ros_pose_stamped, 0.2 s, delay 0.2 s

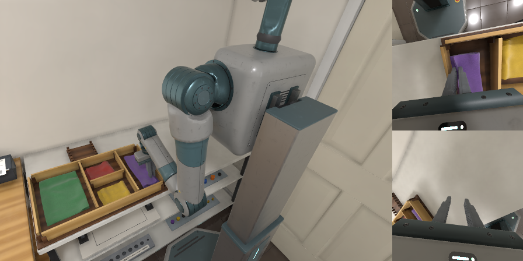R 435 -145 128, 29 24 -93, -71 -59 -38, 40. L 379 178 32, -1 -9 -100, 2 100 -9, 7. Base. Camera -319 550 855, 62 -56 -56, -60 -79 12
right_pose: {position: {x: 0.4350, y: -0.1447, z: 0.1281}, orientation: {x: -0.888, y: 0.419, z: -0.080, w: 0.175}}
right_gripper: {position: 0.0402}
left_pose: {position: {x: 0.3789, y: 0.1779, z: 0.0321}, orientation: {x: -0.012, y: -0.999, z: 0.046, w: 0.002}}
left_gripper: {position: 0.0074}
base: {forward: 0.0000, left: 0.0000, turn_left: 0.000}

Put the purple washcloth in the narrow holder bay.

right_pose: {position: {x: 0.4351, y: -0.1449, z: 0.1281}, orientation: {x: -0.888, y: 0.419, z: -0.080, w: 0.175}}
left_pose: {position: {x: 0.3790, y: 0.1823, z: 0.0314}, orientation: {x: -0.013, y: -0.999, z: 0.046, w: 0.003}}
left_gripper: {position: 0.0142}
